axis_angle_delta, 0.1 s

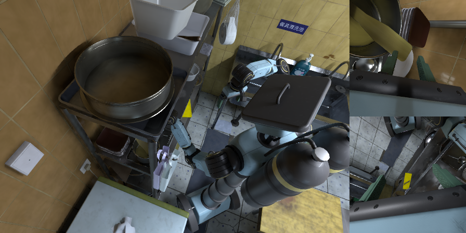R 292 11 393, 0 0 -100, 0 100 0, 110. L 434 453 168, 28 74 -61, 44 47 77, 45. Camera -154 595 1222, 47 -28 -83, -42 -91 7

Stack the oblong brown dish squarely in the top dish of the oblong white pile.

right position: 0.0 0.0 0.0
left position: 0.1 -0.2 0.0; rotation: -0.47 0.88 0.03 0.1
